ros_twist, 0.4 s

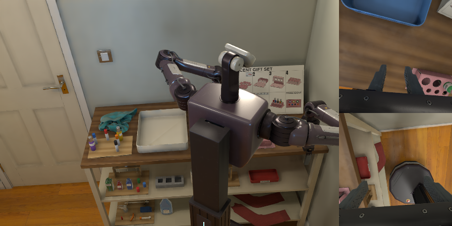R 359 -257 145, 0 0 -100, -81 -58 -1, 110. L 423 232 146, 6 -8 -99, 72 -69 10, 35. Base. Camera -945 -507 1440, 60 50 -63, 58 -81 -9

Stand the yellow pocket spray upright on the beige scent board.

right_twist: {linear: {x: -0.001, y: 0.002, z: 0.001}, angular: {x: 0.00, y: 0.00, z: 0.00}}
right_gripper: {position: 0.110}
left_twist: {linear: {x: -0.100, y: 0.264, z: -0.001}, angular: {x: -0.18, y: -0.10, z: 0.18}}
left_gripper: {position: 0.035}
cmd_vel: {linear: {x: 0.000, y: 0.000}, angular: {z: 0.000}}
